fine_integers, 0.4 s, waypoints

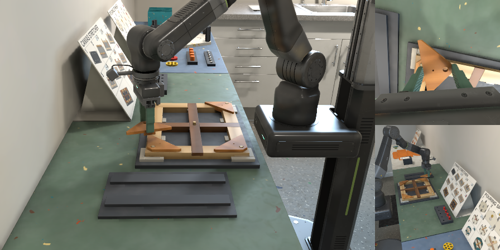R 542 243 942, 0 0 -100, 30 -95 0, 58. Base. Camera 468 1238 1396, -3 -91 -42, -100 3 2
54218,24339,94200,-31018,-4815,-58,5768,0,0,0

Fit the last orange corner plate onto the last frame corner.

52814,9527,94268,-30103,-8813,-1,4818,-1,16,0
